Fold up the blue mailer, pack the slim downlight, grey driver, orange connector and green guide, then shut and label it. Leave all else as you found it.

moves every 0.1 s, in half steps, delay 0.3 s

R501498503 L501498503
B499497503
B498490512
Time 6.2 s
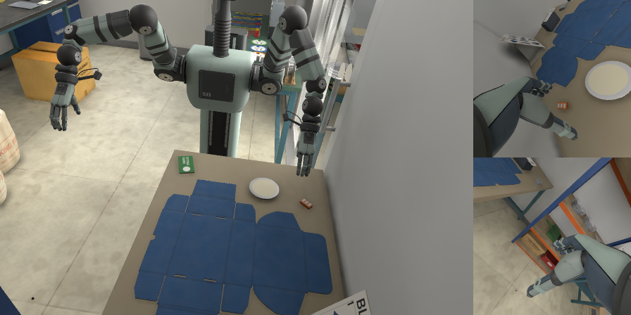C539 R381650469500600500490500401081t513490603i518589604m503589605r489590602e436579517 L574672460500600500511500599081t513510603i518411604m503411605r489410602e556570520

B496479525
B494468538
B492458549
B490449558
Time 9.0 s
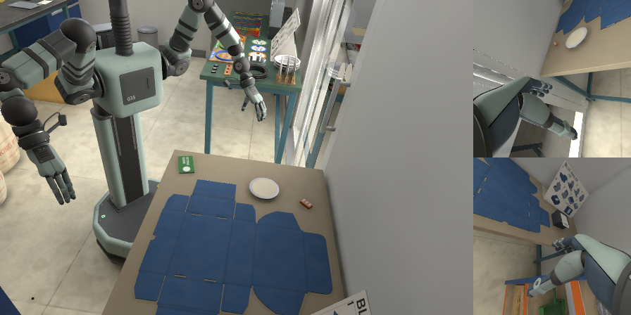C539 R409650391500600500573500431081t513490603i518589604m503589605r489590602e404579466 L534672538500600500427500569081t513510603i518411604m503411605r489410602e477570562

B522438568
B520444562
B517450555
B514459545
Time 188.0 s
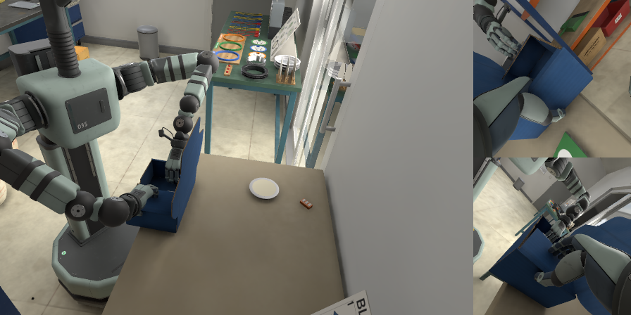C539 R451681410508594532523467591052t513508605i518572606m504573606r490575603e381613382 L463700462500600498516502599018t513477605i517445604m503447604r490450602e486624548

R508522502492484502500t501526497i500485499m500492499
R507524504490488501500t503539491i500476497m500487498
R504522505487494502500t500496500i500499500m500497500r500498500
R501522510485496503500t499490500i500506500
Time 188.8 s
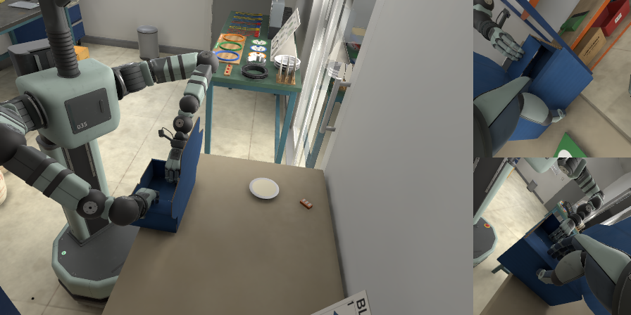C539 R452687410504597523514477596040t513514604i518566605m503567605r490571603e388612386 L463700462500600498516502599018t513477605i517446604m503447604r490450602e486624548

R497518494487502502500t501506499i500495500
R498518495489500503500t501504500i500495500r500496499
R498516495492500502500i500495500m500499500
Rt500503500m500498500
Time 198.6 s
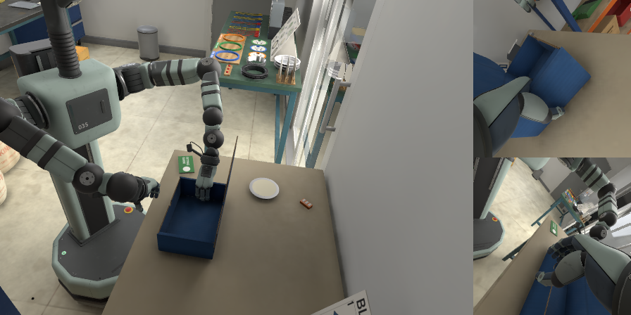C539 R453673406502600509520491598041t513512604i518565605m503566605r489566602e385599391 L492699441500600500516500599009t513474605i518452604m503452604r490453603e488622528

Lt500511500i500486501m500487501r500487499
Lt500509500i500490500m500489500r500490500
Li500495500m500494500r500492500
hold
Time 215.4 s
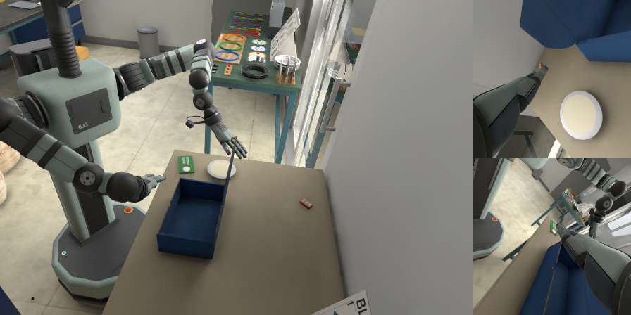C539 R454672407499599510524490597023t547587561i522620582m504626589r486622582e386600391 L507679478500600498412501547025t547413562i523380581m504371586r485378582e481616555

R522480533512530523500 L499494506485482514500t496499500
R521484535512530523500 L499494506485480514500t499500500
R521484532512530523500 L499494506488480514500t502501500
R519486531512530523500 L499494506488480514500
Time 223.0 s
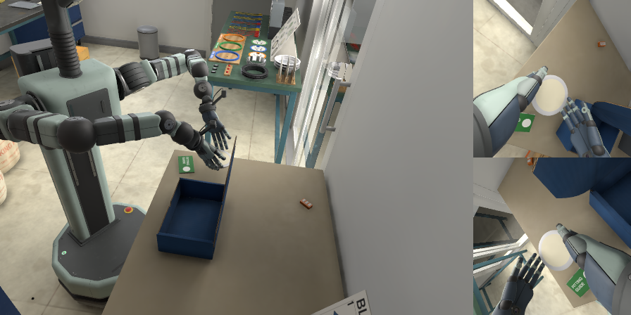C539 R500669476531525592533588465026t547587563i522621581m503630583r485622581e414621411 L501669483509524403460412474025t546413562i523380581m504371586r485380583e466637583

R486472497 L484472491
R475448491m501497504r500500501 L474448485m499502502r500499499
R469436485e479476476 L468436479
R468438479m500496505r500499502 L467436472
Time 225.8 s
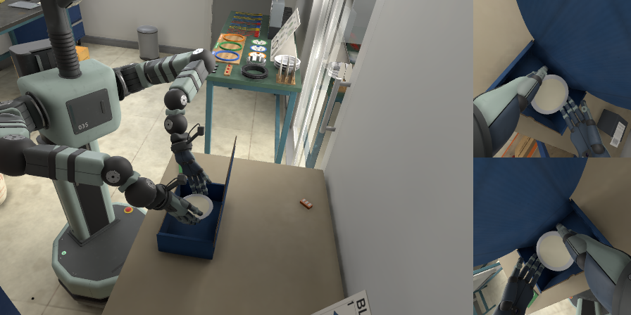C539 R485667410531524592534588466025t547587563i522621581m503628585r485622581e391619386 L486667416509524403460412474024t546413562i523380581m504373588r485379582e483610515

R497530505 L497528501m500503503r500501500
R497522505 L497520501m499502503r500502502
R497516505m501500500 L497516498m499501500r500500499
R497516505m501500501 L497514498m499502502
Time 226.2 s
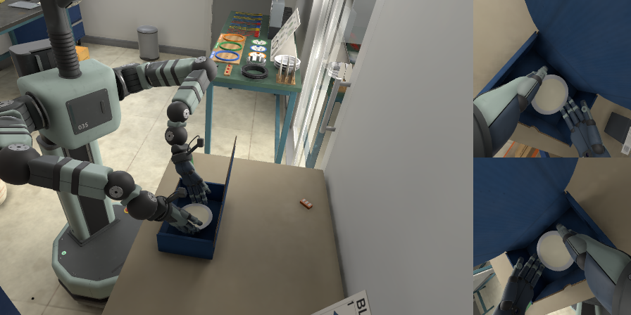C539 R485677409531524592533588466025t547587563i522621581m503628584r485623581e392625385 L486677416509524403460412474024t546413562i523380581m504372587r485378582e485616513

R499510506 L498508499r499499497
Lm500501501
Rm500498503 Lm500501500r500499497
Rm500498504r501497503 Lm499500500r500499497
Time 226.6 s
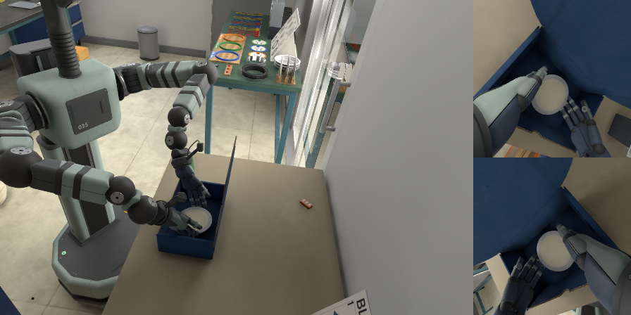C539 R485681409531524592533588465026t547587563i522621581m504629584r485623581e392627385 L486681416509524403459412474024t546413562i523380581m504373588r485379583e486619513

R497498505m500497504 Lr500499497
Rm500495505 Lm500499500r500499497
Lr500500497
Rm499496504 Lm501501500r500500497
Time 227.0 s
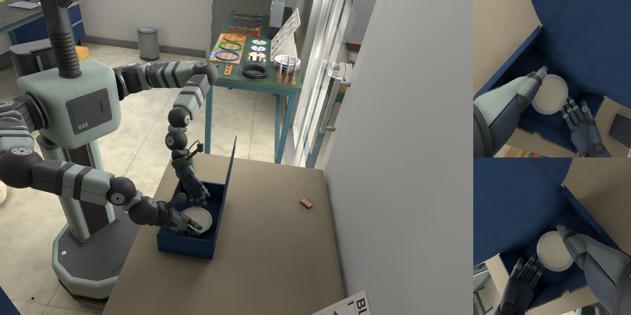C539 R485681409531524592534588465026t547587563i522621581m504630584r486622582e393627385 L486681416509524403459412474024t546413562i523380581m503372586r485378582e486619513

R497496498m499497504r499500501 L498496503m500503503
R495496488m499498503 L500496509m500505505r500501501
R495494484r499500500 L500496512m500505505r500500502
R495488484 L500496512m500500498r500501503
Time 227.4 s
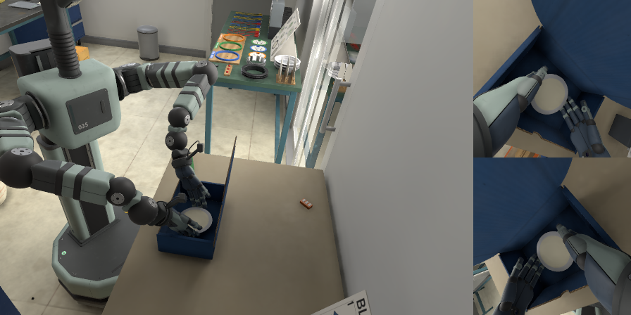C539 R485681409531524592533588465025t547587563i522621581m504628586r486621583e393627385 L486681416509524403460412474025t546413562i523380581m504370584r485379580e486619513

R496468491m500499500r501499501 L500498509m500497495
R497446501r500502497 Lm500496494r500500501
R498424503m501503497r500503496 Lr500499500
R497410501r500503496 L497498501
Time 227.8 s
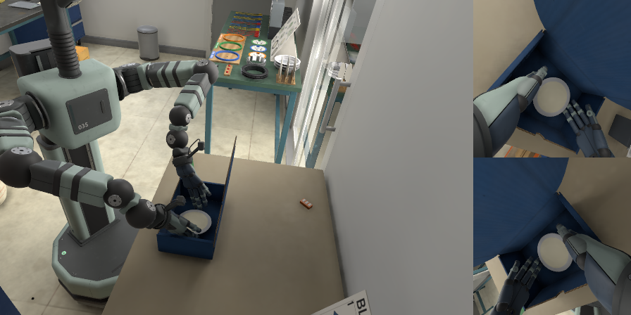C539 R485678406531524592534588466024t547587563i522621581m503626589r485619586e392626385 L487681418509523403460412475023t546413562i523380581m504375591r485379582e486619515

R495402493 L497498494m500497496
R495408481 L495498484r500499498
R491422456 L496500479
R490442437m500500499 L496500479m500497496
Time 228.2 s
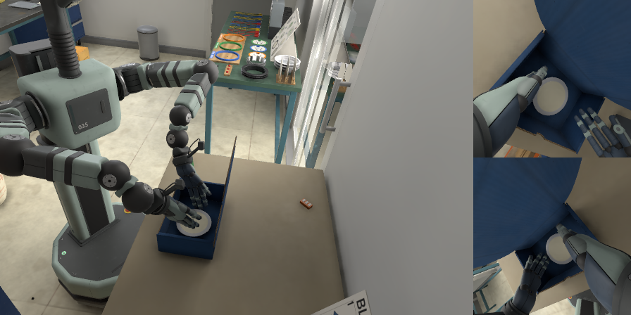C539 R485661406531524592534588466025t547587563i522621581m504629586r485619585e391616386 L486681418509523403460412475023t546413562i523380581m504374589r485378582e486619515

R492470454 L496500479r500499499
R497488485 L496498479m500497496
R497498501 L496498482m500497495
L496496482m500497495r500498498
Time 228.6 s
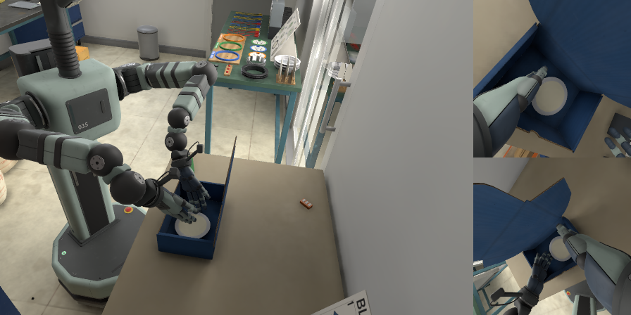C539 R483649395531524592534588466025t547587563i522621581m504629586r486619585e393611390 L486681413509524403460412475024t546413562i523380581m504373588r485379583e485619510

Rm500500501 L496498482m500497495
L496498482m500498495
L498496496m500500499
L499488511m500500499r500501501
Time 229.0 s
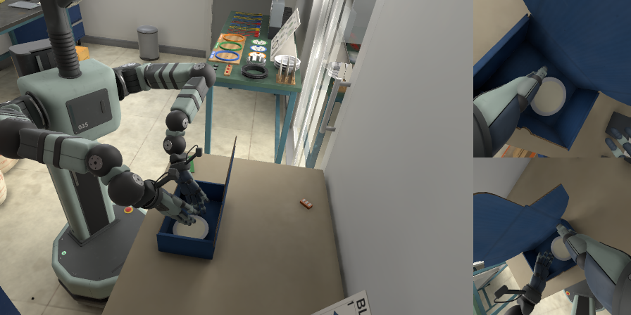C539 R483648395531524592534588466025t547587563i522621581m504629585r486619585e393611390 L485681409509524403460412475024t546413562i523380581m504372587r485378581e484619507

Rm500500499 L498454515m500500501r500499499
L500420509
Rm500500499 L500400504r500499498
L499402506r500499499
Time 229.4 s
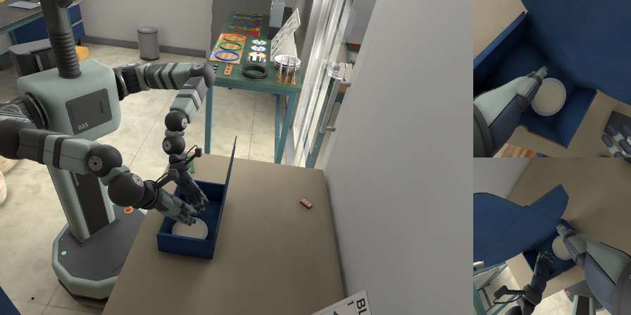C539 R483649395531524592534588466025t547587563i522621581m504629586r486619585e393611390 L485679409509524403460412475025t546413562i523380581m504371585r485379583e484619506

L495408525r500501500
L496420548r500501501e497470549
L492446574e504482569
L490468591e506492582
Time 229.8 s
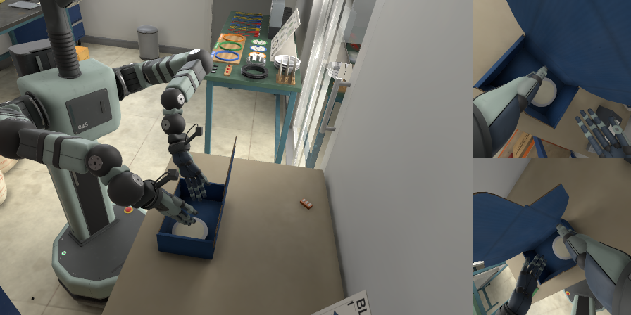C539 R483649395531524592534588466025t547587563i522621581m504629585r486619585e393611390 L485660410509523403460412475025t546413562i523380581m504371586r485377580e481608510

L489480597
L487484596
L487484596
L487484592
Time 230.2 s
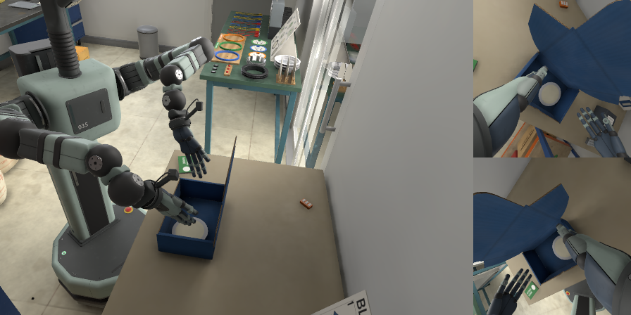C539 R483649395531524592534588466025t547587563i522621581m504629585r486619585e393611390 L484649429509523403460412475025t546413562i523380581m504371586r485378582e481603529

L490488559
hold
hold
hold
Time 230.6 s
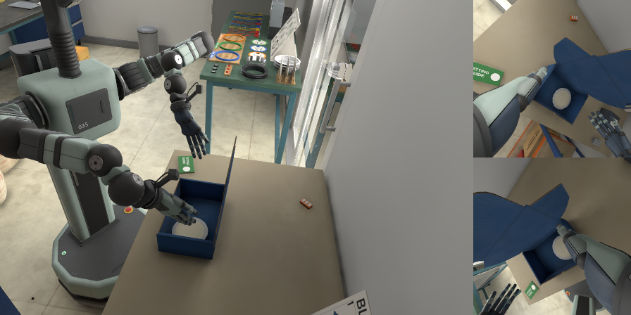C539 R483648396531524592534588466025t547587563i522621581m504629585r486619585e393611390 L482646446509523403460412475025t546413562i523380581m504371586r485378582e480604546

hold
hold
R495496504 L498498503
L498496503
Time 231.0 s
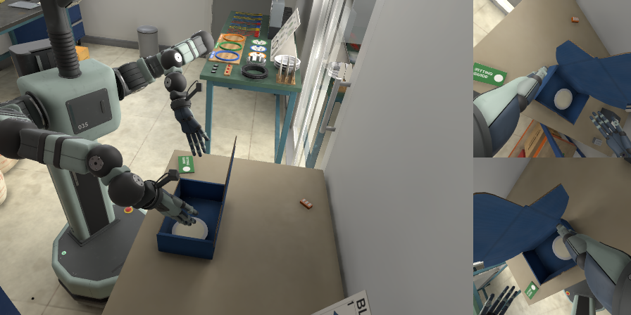C539 R483649395531524592534588466025t547587563i522621581m504629585r486619585e393611390 L482646446509524403460412475025t546413562i523380581m504371586r485378582e480604546

R496498502
hold
hold
hold
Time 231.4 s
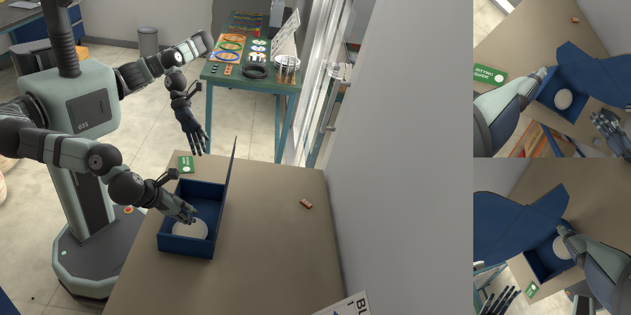C539 R483648396531524592534588466025t547587563i522621581m504629585r486619585e393611390 L482646446509523403460412475025t546413562i523380581m504371586r485378582e480604546

B499498503
B496493514
B493486529
B489478545
B486471557
B484466566
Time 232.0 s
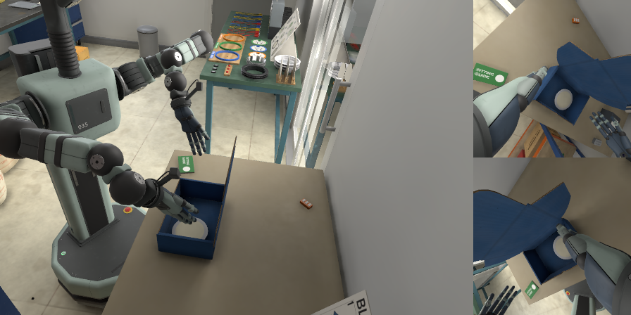C539 R484649397530524593534588467025t547587563i522621581m504629585r486619585e393610390 L482646448510523403460412475025t546413562i523380581m504371586r485378582e478604548

B484462573
B484462574
L501502498 B483463573
B484466568
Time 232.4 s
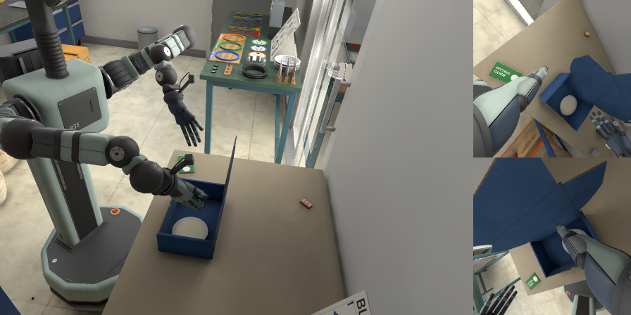C539 R487648412512524596540588473025t547587563i522621581m504629585r486619585e400610389 L476646462527523407465412468025t546413562i523380581m504371586r485378582e451604561

B486471559
B489477547
B492484532
B497492515
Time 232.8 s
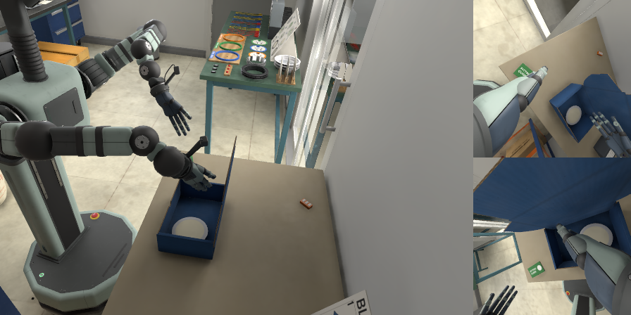C539 R488648428495524597544588481025t547587563i522621581m504629585r486619585e406611389 L468646474544523413472412462025t546413562i523380581m504371586r485378582e429604567

hold
hold
hold
hold
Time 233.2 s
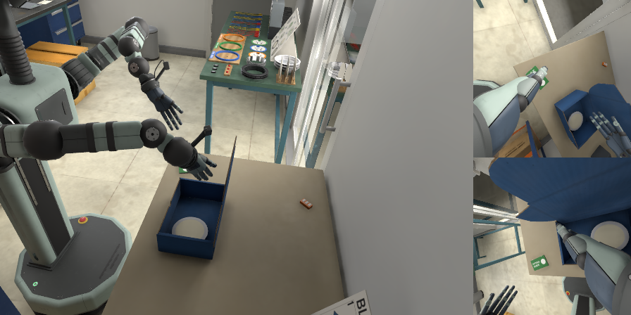C539 R487648436485524596546588486025t547587563i522621581m504629585r486619585e410611390 L462646481553523418476412459025t546413562i523380581m504371586r485378582e415604568

hold
hold
hold
hold
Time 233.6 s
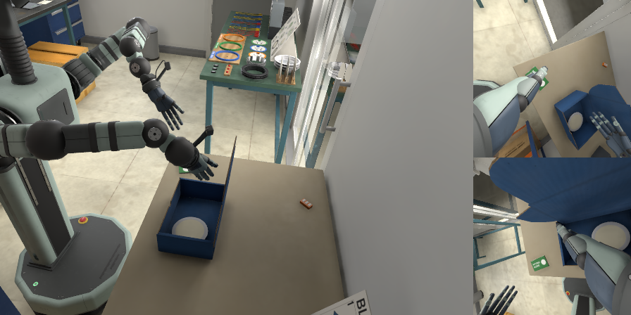C539 R488648437485524596546588485025t547587563i522621581m504629585r486619585e410610390 L463646481552523418476412459025t546413562i523380581m504371586r485378582e415604569

hold
hold
Rt501500500
Rt515488504i499498502m500499501
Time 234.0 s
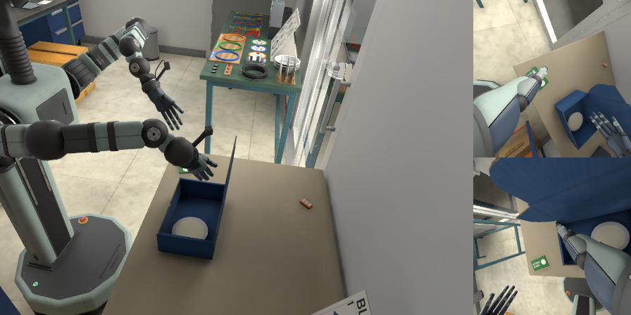C539 R488648437485524596546588485025t547587563i522621581m504629585r486619585e410610390 L463646481552523418476412459025t546413562i523380581m504371586r485378582e415604569

Rt525463518i497494505m500494504r500503497
Rt514434530i496491507m499489505r502497502
Rt481414530i497492506m499486504r503493503
Rt444415512m500492501r504489505
Rt451444498m500494500r502495500
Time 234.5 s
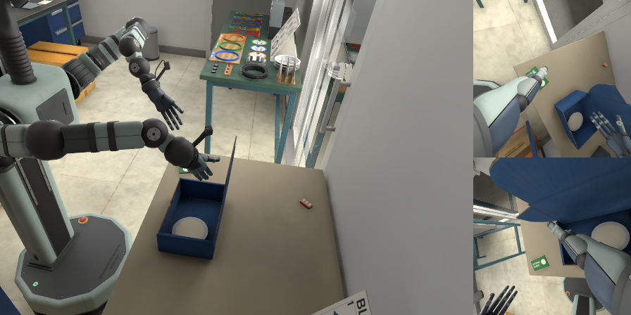C539 R487648437485524596546588485041t566567573i520617585m504625588r486620584e410610390 L463646481552523418476412459025t546413562i523380581m504371586r485378582e415604569

Rt470471490m500497500
Rt488489492r500501498
Rt496496496
Rt495499498
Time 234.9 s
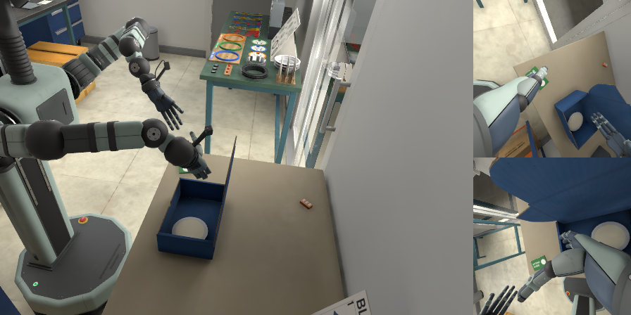C539 R487648437485524596546588485081t521476595i518610589m503612591r489610589e410610390 L463646481552523418476412459025t546413562i523380581m504371586r485378582e415604569

R494502487497502501500t499502501i499497502m500497502r500497502
R483510449486506501500t499505504i499494505m500493505r500494505
R471516413476508502500t500508507i500491507m500490507r500491508
R466518398473510503500t500508507i500496504m500495504r500496504
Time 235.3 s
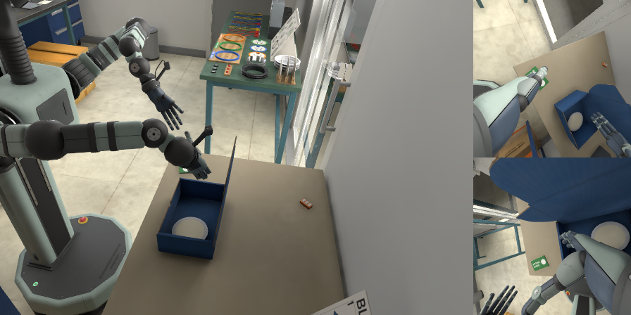C539 R487648436485524596546588485081t513469590i518610589m503611591r489611588e410610390 L463646481552523418476412459025t546413562i523380581m504371586r485378582e415604569

R467520396473510503500t500505504i500495504m500495504r500495504
R469522397472510505500t500499499i500496503
R469522397470510504500t500499499
R469522397470510504500t500501501r500499500
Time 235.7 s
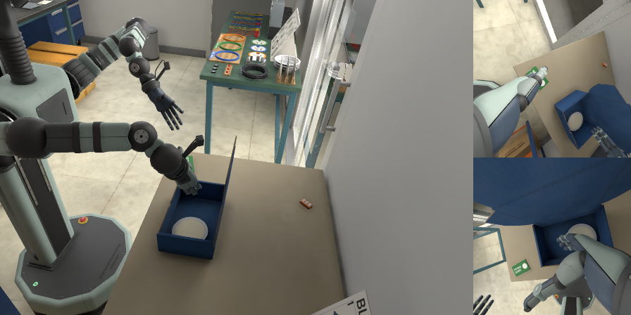C539 R482653416491541591542584466081t512478597i518603596m503602598r489603595e403605383 L463646481552523418476412459025t546413562i523380581m504371586r485378582e415604569

R469524397470510504500t500501500i500498501m500499500
R470524398472510505500t500499499i500500499
R470524398472510505500t500501501i500500499m500501500
R470524398470510504500i500501500m500501500
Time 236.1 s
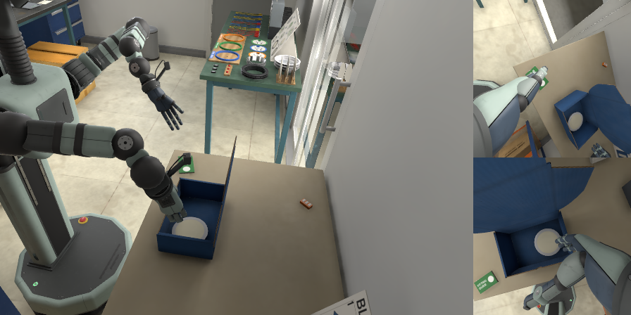C539 R477658397495557582537577449081t512478597i518599598m503600599r489600596e399601380 L463646481552523418476412459025t546413562i523380581m504371586r485378582e415604569

R469522400471510502500t500502501i500501500
R470522403471510502500
R469522400470510504500
R471522401472510505500
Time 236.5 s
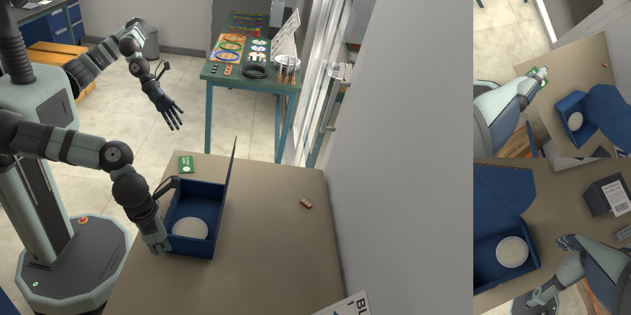C539 R470664372500574567529565430081t513479598i518599598m503600599r489600596e396599378 L463646481552523418476412459025t546413562i523380581m504371586r485378582e415604569

R470522403472512505500
R468524402470512504500
R468524399470510504500
R469524400471510502500
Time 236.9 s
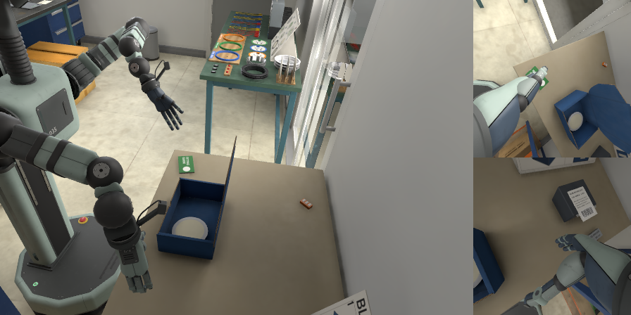C539 R465669353501585553523552417081t513479598i518599598m503600599r489600596e395600377 L463646481552523418476412459025t546413562i523380581m504371586r485378582e415604569

R471524401471510502500
R470524403470510504500
R470524403472510505500
R471524401471512502500
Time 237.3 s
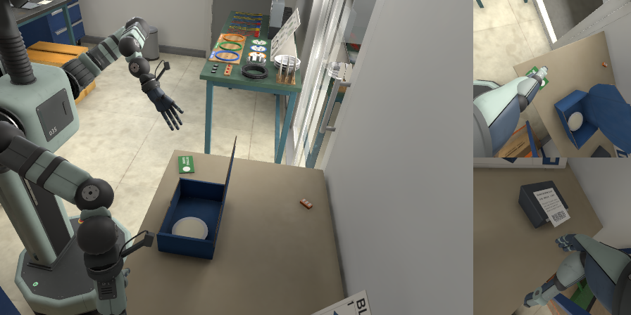C539 R459675331503594534515534407081t513479598i518599598m503600599r489600596e395603374 L463646481552523418476412459025t546413562i523380581m504371586r485378582e415604569

R471524401471512502500
R474522400470510504500
R478520414475508504500
R485510453486504501500
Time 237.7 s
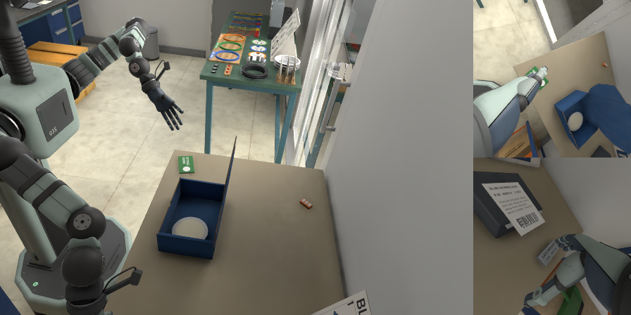C539 R453680309502599514506514401081t513479598i518599598m503600599r489600596e397610371 L463646481552524418476412459025t546413562i523380581m504371586r485378582e415604569

R494502487494502499500
hold
hold
hold
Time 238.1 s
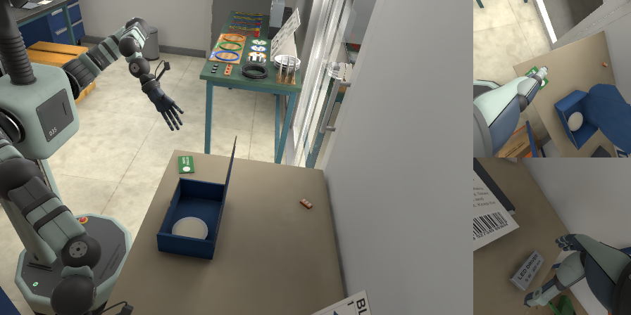C539 R450684294500600501502501400081t513479598i518599598m503600599r489600596e400622370 L463646480552524418476412459025t546413562i523380581m504371586r485378582e415604569

hold
hold
R498500503
hold
hold
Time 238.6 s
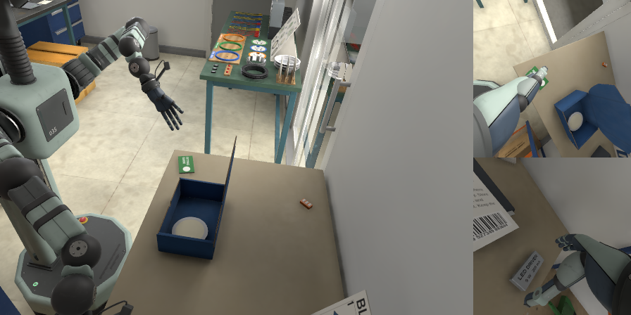C539 R450684294500600500501500400081t513479598i518599598m503600599r489600596e400622370 L463646481552524418476412459025t546413562i523380581m504371586r485378582e415604569

hold
R499522502500502500500
R500546500500504500500
R500558500500504500500
R499552502t500501501i500498501m500498501r500499501
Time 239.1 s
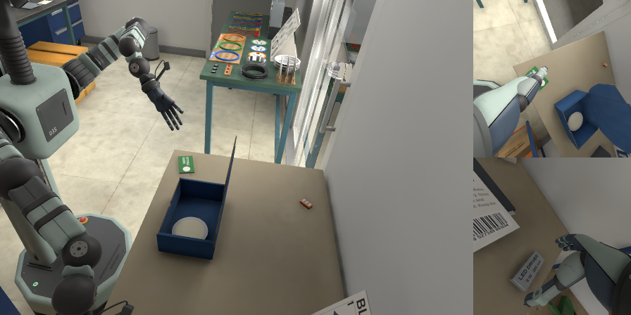C539 R450684294500600500501500400081t513479598i518599598m503600599r489600596e401623370 L463646481552523418476412459025t546413562i523380581m504371586r485378582e415604569

R498542503t500505502i500495503m500494503r500495503
R496534502t500504502
R496524502t500503502i500496502r500496503
R496518502i500498501m500499501
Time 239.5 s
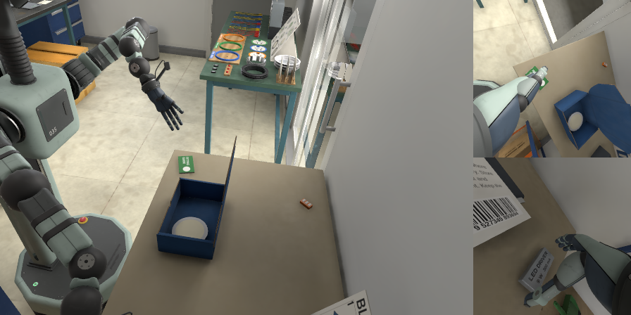C539 R450696294500600500499500400081t512480598i518598599m503599600r490600597e402632370 L463646481552524418476412459025t546413562i523380581m504371586r485378582e415604569

Rt500501501i500499501
Rt500499499
R498496503t500501500
Rt500504503i500497502m500497502r500495502
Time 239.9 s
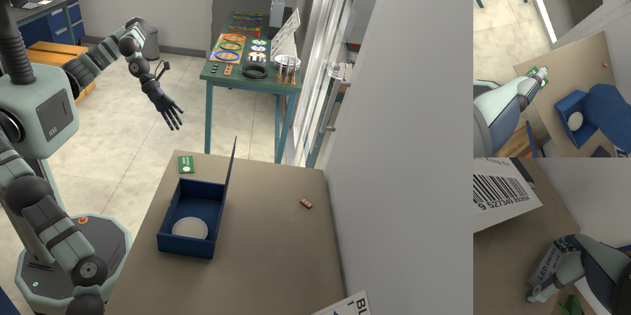C539 R450701294500600500499500400081t512484600i518594601m503594602r490595600e402635370 L463646481552524418476412459025t546413562i523380581m504371586r485378582e415604569

Rt500508504i500494503m500493503r500491502
R496498502t500510504i500491503m500490502r500489502
Rt500509502i500491502m500488501
Rt500504501i500499500m500501500r500499500
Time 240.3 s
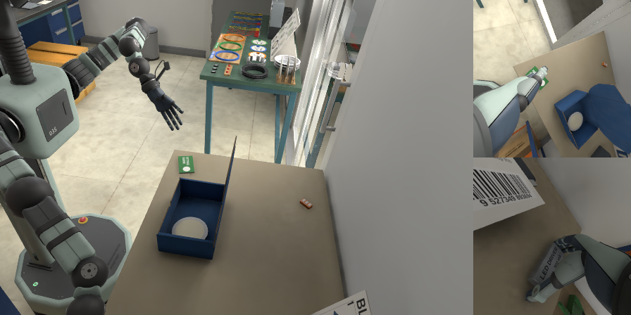C539 R450701294500600500499500400081t512485601i518594602m503594603r490594601e402635370 L463646481552523418476412459025t546413562i523380581m504371586r485378582e415604569

Rt500509503i500499501m500503500r500499500
Rt500510503i500498501m500503500r500498500
Rt500510503i500494502m500500501
Rt500510503i500492503r500496501
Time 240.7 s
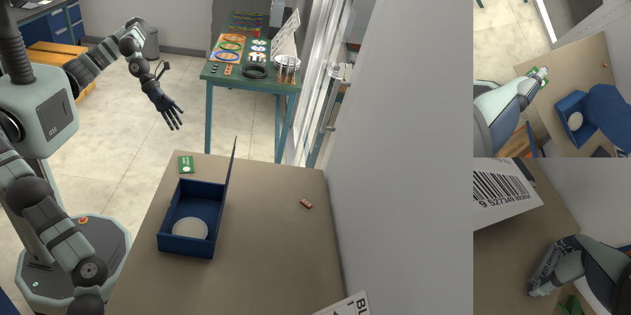C539 R450701294500600500499500400081t512490603i517587604m503586605r490586602e402635370 L463646481552523418476412459025t546413562i523380581m504371586r485378582e415604569

Ri500493502
Rm500499500
Rt500508502i500496501m500500499r500497501
hold
